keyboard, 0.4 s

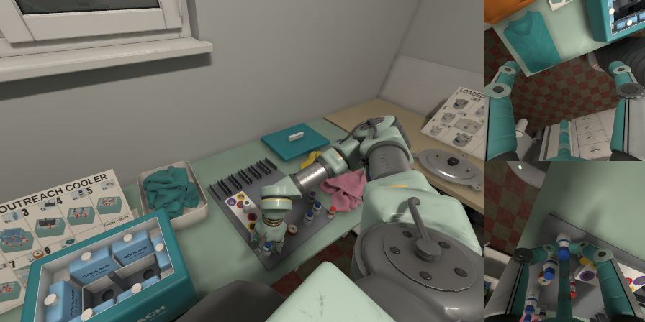R 87 662 335, 0 100 0, -53 0 85, 19, tips 0 -18 147, 15 8 147, -15 9 147. L -605 189 -66, 0 100 0, 79 0 62, 142, tips 0 82 147, 71 -41 147, -71 -41 147. Base. Head -38 41. Camera 731, 0 66 75, 100 0 0

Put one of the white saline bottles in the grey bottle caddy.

R> r11 x18 thumb 0 5 -4 index -9 -5 -6 middle 10 -5 -6
